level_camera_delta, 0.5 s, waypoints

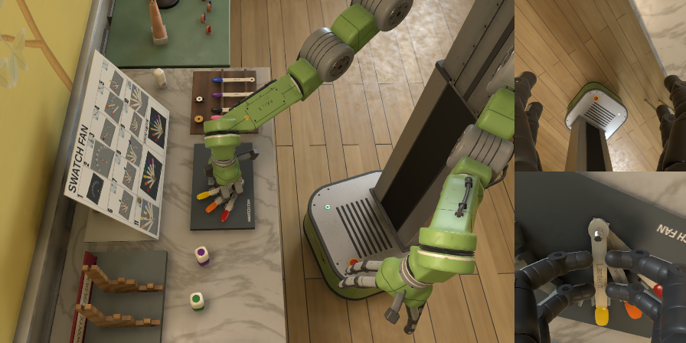R -67 1079 588, 0 100 0, 40 0 -92, 10, tips 18 -14 130, 18 12 130, -18 13 130, -18 -13 131. L 255 884 234, -16 99 -3, -83 -12 55, 126, tips 18 74 147, 18 -74 147, -18 -74 147, -18 74 147. Base. Camera 1898, 1 86 51, 100 -2 0

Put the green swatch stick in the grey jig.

R503460528492508516506t500498500i500503500m500503500r500497500 L500500500
